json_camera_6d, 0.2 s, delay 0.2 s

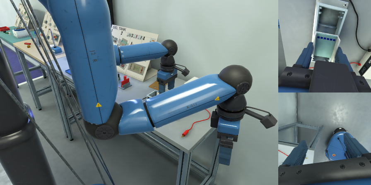R 255 159 604, 14 83 53, -41 54 -73, 94. L 132 1 1001, 2 85 52, 69 -39 61, 58. Base. Camera 619, -3 -85 -52
{"right": {"position": [0.255, 0.159, 0.604], "rotation": [0.899, 0.117, -0.422, -0.415, 0.538, -0.734], "gripper": 0.094}, "left": {"position": [0.132, 0.001, 1.001], "rotation": [-0.723, -0.346, 0.598, 0.691, -0.392, 0.607], "gripper": 0.058}, "base": [0.000, 0.000, 0.000]}

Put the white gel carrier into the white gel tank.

{"right": {"position": [0.256, 0.159, 0.604], "rotation": [0.899, 0.117, -0.422, -0.414, 0.538, -0.734], "gripper": 0.094}, "left": {"position": [0.129, 0.001, 1.004], "rotation": [-0.717, -0.347, 0.605, 0.695, -0.426, 0.579], "gripper": 0.053}, "base": [0.000, 0.000, 0.000]}
